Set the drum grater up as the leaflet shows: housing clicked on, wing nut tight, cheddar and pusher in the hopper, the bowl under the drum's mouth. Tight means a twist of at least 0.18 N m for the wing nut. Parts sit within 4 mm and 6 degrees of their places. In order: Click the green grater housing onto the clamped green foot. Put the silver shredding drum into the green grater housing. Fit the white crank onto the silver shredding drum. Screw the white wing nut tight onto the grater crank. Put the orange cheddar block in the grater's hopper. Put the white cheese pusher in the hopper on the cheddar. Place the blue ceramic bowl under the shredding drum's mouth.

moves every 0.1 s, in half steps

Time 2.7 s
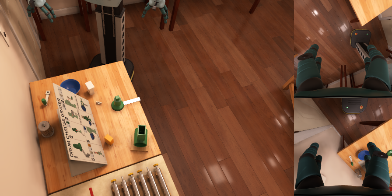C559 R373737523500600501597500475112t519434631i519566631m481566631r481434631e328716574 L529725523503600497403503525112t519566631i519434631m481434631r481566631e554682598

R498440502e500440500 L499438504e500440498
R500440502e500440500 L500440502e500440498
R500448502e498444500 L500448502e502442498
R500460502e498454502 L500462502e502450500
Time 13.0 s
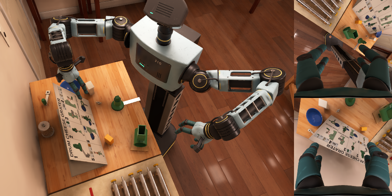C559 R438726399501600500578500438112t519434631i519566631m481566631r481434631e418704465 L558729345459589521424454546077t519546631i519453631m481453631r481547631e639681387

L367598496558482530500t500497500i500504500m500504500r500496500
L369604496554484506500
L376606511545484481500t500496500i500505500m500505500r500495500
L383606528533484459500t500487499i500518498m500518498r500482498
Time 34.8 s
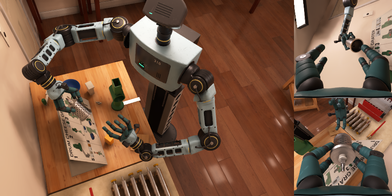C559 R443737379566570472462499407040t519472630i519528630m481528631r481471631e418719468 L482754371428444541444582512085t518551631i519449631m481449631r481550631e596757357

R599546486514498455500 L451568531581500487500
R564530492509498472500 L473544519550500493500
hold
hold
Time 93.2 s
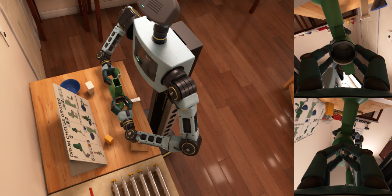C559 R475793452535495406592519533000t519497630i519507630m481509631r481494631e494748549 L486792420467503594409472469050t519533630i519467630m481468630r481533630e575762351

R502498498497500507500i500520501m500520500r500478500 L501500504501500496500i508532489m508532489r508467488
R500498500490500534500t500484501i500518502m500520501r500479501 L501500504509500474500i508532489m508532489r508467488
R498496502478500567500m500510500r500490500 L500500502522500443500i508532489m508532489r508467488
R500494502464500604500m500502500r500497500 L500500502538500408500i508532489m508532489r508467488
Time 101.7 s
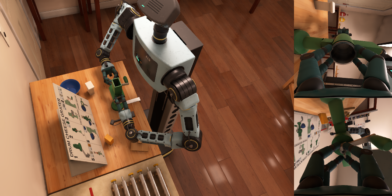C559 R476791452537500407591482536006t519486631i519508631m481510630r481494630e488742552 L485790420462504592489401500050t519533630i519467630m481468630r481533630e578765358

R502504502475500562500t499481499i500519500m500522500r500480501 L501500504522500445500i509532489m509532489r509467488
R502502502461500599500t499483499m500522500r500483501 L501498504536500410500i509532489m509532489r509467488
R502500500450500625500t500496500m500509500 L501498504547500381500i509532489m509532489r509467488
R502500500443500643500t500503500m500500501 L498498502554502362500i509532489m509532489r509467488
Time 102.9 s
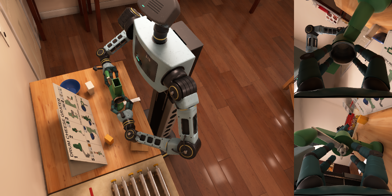C559 R474791451536500407463592486039t519472631i519527631m481527631r481473631e512756540 L488793421467500595422556473050t519533630i519467630m481468630r481533630e571758346

R500500502437500654500 L499500504560500351500i509532489m509532489r509467488
R500500502439500656500 L500500502560500351500i509532489m509532489r509467488
R500500500439500656500 L498500502560500351500i509532489m509532489r509467488
R500500500439500656500 L498500502560500353500i509532489m509532489r509467488
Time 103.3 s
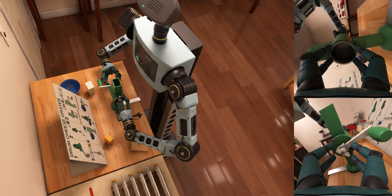C559 R475790451536500407411528466039t519472631i519527631m481527631r481473631e518759533 L489792421466496594487599499050t519533630i519467630m481468630r481533630e568755342

R500500500439500654500 L498500502560500353500i509532489m509532489r509467488
R500500502439498654500 L501500504560500351500i509532489m509532489r509467488
R500500502439498654500 L500500502560500351500i509532489m509532489r509467488
R500500502439498656500 L501500504560500351500i509532489m509532489r509467488
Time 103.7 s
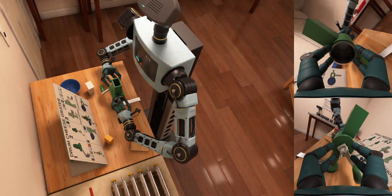C559 R475790451536500407417455468039t519472631i519527631m481527631r481473631e522762527 L490791421463495593551582525050t519533630i519467630m481468630r481533630e564751338

R500500502439500652500 L498500502559500355500t499479495i509532489m509532489r509467488
R500500502444500638500 L500500502553500368500i509532489m509532489r509467488
R500500502453500619500 L499500504543500390500i509532489m509532489r509467488
R500500502469500583500 L501500504529500425500i509532489m509532489r509467488
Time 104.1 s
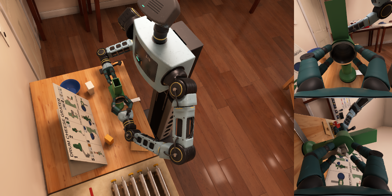C559 R476790452537499407483402494039t519472631i519527631m481527631r481473631e524764522 L489789421460497591591509540050t519533630i519467630m481468630r481533630e560748335

Li509532489m509532489r509467488
Li509532489m509532489r509467489
Li509532489m509532489r509467488
Li509532489m509532489r509467488
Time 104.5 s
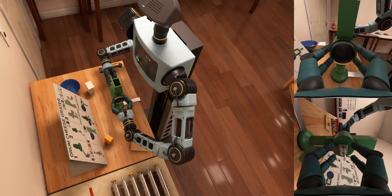C559 R476791451537500407503400501039t519472631i519527631m481527631r481473631e524764521 L488789421459498591591490540050t519533630i519467630m481468630r481533630e559747335

L498500502500500500500i509532489m509532489r509467488
Li509532489m509532489r509467488
Li509532489m509532489r509467488
R500500502498500502500 Li509532489m509532489r509467489
R498500502491500520500 Li509532489m509532489r509467489
R499500504485500537500 Li509532489m509532489r509467488
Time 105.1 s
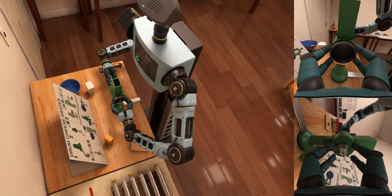C559 R476791452537500407505400502039t519472631i519527631m481527631r481473631e524764521 L488789421460498591591489540050t519533630i519467630m481468630r481533630e559747335

R499500504477500553500 Li509532489m509532489r509467488
R499498504476500557500 Li509532489m509532489r509467488
R498498502482500544500 Li509532489m509532489r509467489
Li509532489m509532489r509467489
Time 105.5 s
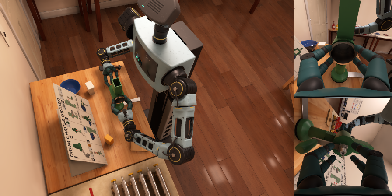C559 R476791452537500407532406513039t519472631i519527631m481527631r481473631e525765520 L488789421460498591591489540050t519533630i519467630m481468630r481533630e559747335

R500500502 Li509532489m509532489r509467488
Li509532489m509532489r509467488
Li509532489m509532489r509467488
Li509532489m509532489r509467489
Rt500504500i500496500m500496500r500505500 Li509532489m509532489r509467489
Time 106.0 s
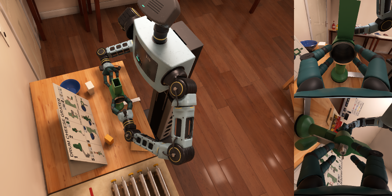C559 R476791452537500407536408514039t519472631i519527631m481527631r481473631e525765519 L488789421460498591591489540050t519533630i519467630m481468630r481533630e559747335

Li509532489m509532489r509467488
Rt500504500r500505500 Li509532489m509532489r509467488
Rt500504500i500496500m500496500r500505500 Li509532489m509532489r509467488
Rt500504500i500496500m500496500r500505500 Li509532489m509532489r509467489
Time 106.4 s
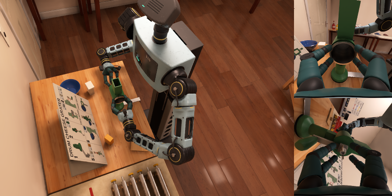C559 R476791452537500407536408514029t519478631i519523631m481523631r481479631e525765519 L488789421460498591591489540050t519533630i519467630m481468630r481533630e559747335

Rt500504500i500496500r500505500 Li509532489m509532489r509467489
Rt500504500i500496500m500496500r500505500 Li509532489m509532489r509467489
Rt500504500i500496500m500496500r500505500 Li509532489m509532489r509467488
Rt500504500i500496500r500505500 Li509532489m509532489r509467488
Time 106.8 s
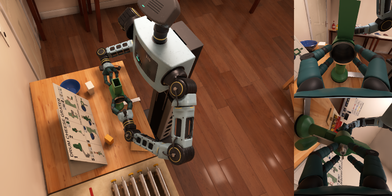C559 R476791452537500407536408514019t519482631i519518631m481518631r481485631e525765519 L488789421460498591591489540050t519533630i519467630m481468630r481533630e559747335

Rt500504500i500496500m500496500r500505500 Li509532489m509532489r509467489
Rt500504500i500496500m500496500r500505500 Li509532489m509532489r509467489
Rt500504500i500496500r500505500 Li509532489m509532489r509467489
Rt500504500i500496500m500496500r500505500 Li509532489m509532489r509467488
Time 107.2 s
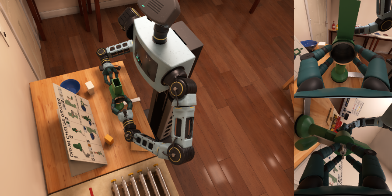C559 R476791452537500407536408514011t519487631i519514631m481515631r481489631e525765519 L488789421460498591591489540050t519533630i519467630m481468630r481533630e559747335

Rt500504501i500502501m500496501r500505500 Li509532489m509532489r509467488
Rt500504501r500500499 Li509532489m509532489r509467489
Rt500504500m500496500r500499499 Li509532489m509532489r509467489
Rt500506500i500502500m500495500 Li509532489m509532489r509467489
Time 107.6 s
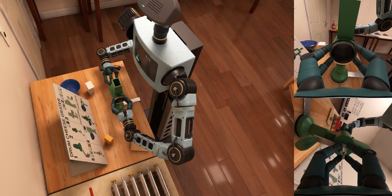C559 R476791452537500407536408514008t519491631i519515631m481511631r481490631e525765519 L488789421460498591591489540050t519533630i519467630m481468630r481533630e559747335

Rt500501500m500495500 Li509532489m509532489r509467489
R500498502501500496500m500495500 L501498504497500507500i509532489m509532489r509467489
R500498502512500467500t500508496i500487495m500489495r500512495 L499498504487500531500i509532489m509532489r509467489
R500500502526500432500t500517491i500475489m500479488r500524488 L499500504475500562500i509532489m509532489r509467489
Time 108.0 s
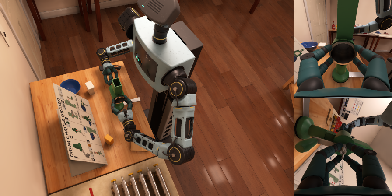C559 R476791452537500407529405512002t519494631i519512630m481507631r481490630e525765520 L488789421460498592592496540050t519533630i519467630m481468630r481533630e559748335

R500500502542500395500t500523486i500468481m500471479r500532479 L499500504462500592500i509532488m509532489r509467488
R500500502551500370500t500520488i500473484r500530480 L499500504452498617500i509532488m509532489r509467488
R501500504557500355500 L499498504449498630500i509532489m509532489r509467489
R501500504559500349500t500517490 L499498504446498636500i509532489m509532489r509467488
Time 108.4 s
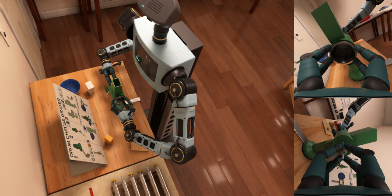C559 R476790451536500407475404490000t519496629i519508629m481506630r481492630e523764523 L489790421461496592581546536050t519533630i519467630m481468630r481533630e562750337

R501500504561500346500 L499500504444500638500i509532489m509532489r509467488
R501500504561500344500 L498500502444500638500i509532489m509532489r509467488
R501498504561500344500 L498500502444500638500i509532489m509532489r509467488
R501498504561500344500 L499500504444498638500i509532489m509532489r509467488
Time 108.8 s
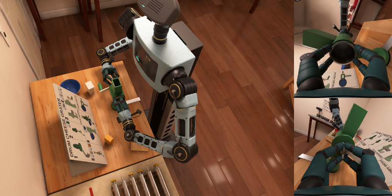C559 R475790451536500407412469465000t519496629i519509629m481506630r481492630e521762529 L489792421465495594519597512050t519533630i519467630m481468630r481533630e565753340

R501498504561500344500 L501500504445498640500i509532489m509532489r509467488
R501500504561500346500t499517490i500474483m500473481r500529481 L501500504445498640500i509532489m509532489r509467488
R499500504561500346500 L501500504444500638500i509532489m509532489r509467488
R499500504563500346500 L501500504444500638500i509532489m509532489r509467488
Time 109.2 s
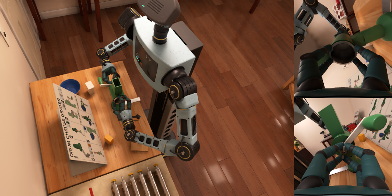C559 R475791451536500407421552469000t519496630i519510629m481505630r481493630e517759535 L488793421468497595450585485050t519533630i519467630m481468630r481533630e569756344

R498500502563502344500 L501498504444500638500i509532489m509532489r509467488
R498500502563502344500e456472547 L501498504444500638500i509532489m509532489r509467489
R498500502563502344500i500472482m500474482r500528482 L501498504444500638500i509532489m509532489r509467489
R496500503563500346500 L501500504444500638500i509532489m509532489r509467489
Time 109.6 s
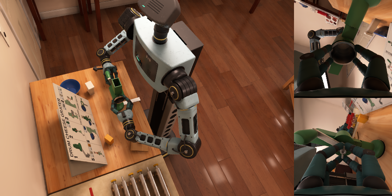C559 R475791451536500407487599495000t520496630i519510629m481504629r481494629e511755541 L487793420468501595408524468050t519533630i519467630m481468630r481533630e572759347

R496500503563500346500 L501500504446500638500i509532489m509532489r509467489
R496500503561500346500i500471481m500477484r500525483 L501500504446500638500i509532489m509532489r509467489
R496500501561500344500m500475482 L499500504446500638500i509532489m509532489r509467488
R496502501561500346500 L498500502446502636500i509532489m509532489r509467488
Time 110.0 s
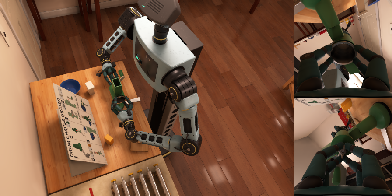C559 R476791451536500407562575524000t520496630i519510629m481504629r481494629e502750547 L486792420465504594418450472050t519533630i519467630m481468630r481533630e575762352

R496502503559500357500 L498500502448500628500i509532489m509532489r509467488
R496504503552500374500 L498500502454500612500i509532489m509532489r509467488
R496504503536500410500 L498500502468500579500i509532489m509532489r509467488
Li509532489m509532489r509467488
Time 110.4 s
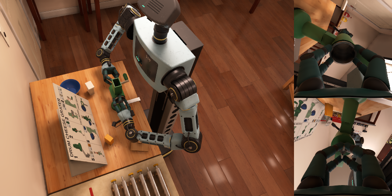C559 R476791451537500407592517536000t520495630i519510629m481504629r481494629e494746551 L485791420463505593458410488050t519533630i519467630m481468630r481533630e577764356

Li509532489m509532489r509467488
R498506502505500493500 L501500504498500509500i509532489m509532489r509467488
Li509532489m509532489r509467488
Li509532489m509532489r509467488
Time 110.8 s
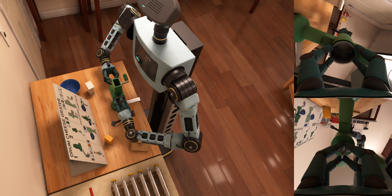C559 R476791451537500407593510537000t520495630i519510629m481504629r481494629e493745551 L485790420463505593463408490050t519533630i519467630m481468630r481533630e577764357

Rt498517491i501471481r501526483 Li509532489m509532489r509467488
Rt499513493i501477486m500480487r501520488 L498500502i509532489m509532489r509467488
R501506504500500500500t500504498i500492497m500493497r500507497 Li509532489m509532489r509467488
Rt500499500i500501500m500501500r500499500 Li509532489m509532489r509467488
Rt500497500i500503500m500503500r500497500 Li509532489m509532489r509467489
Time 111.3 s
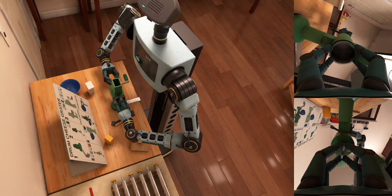C559 R476791451537500407593510537002t520494630i519512630m481505629r481491630e493745551 L485790420463505593463407490050t519533630i519467630m481468630r481533630e577764357

R500506502499500506500t500495500i500505500m500505500r500496500 L498500502501500496500i509532489m509532489r508467489
R500504502489500530500t499480500i500518500m500518501r500483500 L501500504510500476500i509532489m509532489r508467488
R500504500478500559500t499480501i500523501m500519502r500479500 L501500504521500449500i509532489m509532489r508467488
R500502500463500594500t499485500i500518500m500517501r500478499 L498500502535500414500i509532489m509532489r508467489
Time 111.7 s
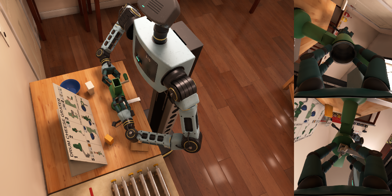C559 R476792451537501407590527536037t519476631i519529631m481520631r481475631e494746551 L485791420464505593451414485050t519533630i519467630m481468630r481533630e577764356

R500500500451500621500t499495500i500504500r500490500 L498500502546500388500i509532489m509532489r508467489
R502500500444500638500t500499500i500496500r500500501 L498500502551500370500i509532489m509532489r508467489
R502500500442500647500 L500500502554500362500i509532489m509532489r508467489
R502500500441500651500r500504501 L500500502555500360500i509532489m509532489r508467489
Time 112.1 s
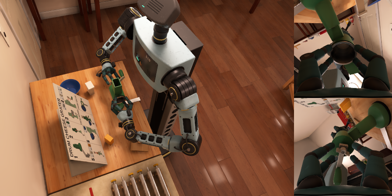C559 R475792451536501407548586519039t519473631i519528631m481527631r481471631e502750547 L486792420467503594411467469050t519533630i519467630m481468630r481533630e575762352

R502500500439500652500 L499500504557500359500i509532489m509532489r508467489
R500500502439500652500 L498500502557500359500i509532489m509532489r508467489
R502500502439500652500 L498500502557500359500i509532489m509532489r508467489
R500500502439500654500 L498500502555502358500i509532489m509532489r508467489
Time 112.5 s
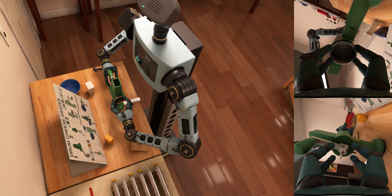C559 R475791451536500407470595489038t519473631i519527631m481527631r481473631e511755541 L487793420468500595415545471050t519533630i519467630m481468630r481533630e572759348

R500500502439500654500 L500500502555502358500i509532489m509532489r508467489
R500500500439500654500 L499500504555500360500i509532489m509532489r508467489
R500500500439500652500 L501502504555500360500i509532489m509532489r508467489
R500500500439500652500 L500500502555500360500i509532489m509532489r508467489
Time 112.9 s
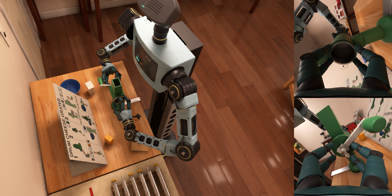C559 R475790451536500407418547468038t519473631i519527631m481527631r481473631e517759535 L489793421467497594461592489050t519533630i519467630m481468630r481533630e569756343

R500500502439500654500 L498500502557500359500i509532489m509532489r508467489
R500500502439500654500 L498500502557500359500i509532489m509532489r508467489
R500500502439500654500 L499500504557500359500i509532489m509532489r508467489
R500500502439498654500 L501500504555500360500i509532489m509532489r508467489
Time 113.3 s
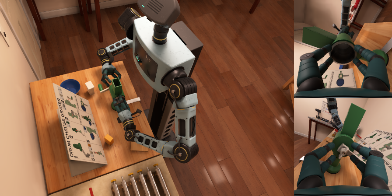C559 R476790451536499407417454468038t519473631i519527631m481527631r481473631e521762528 L489791421463495593542588521050t519533630i519467630m481468630r481533630e566753340

R500500502441498653500 L501500504555500360500i509532489m510532489r508467489
R500500502441500653500 L501500504555500360500i509532489m510532489r508467489
R500500502440500649500 L500500502556500362500i509532489m510532489r508467489
R500500502446500636500 L501500504550500375500i509532489m510532489r508467489
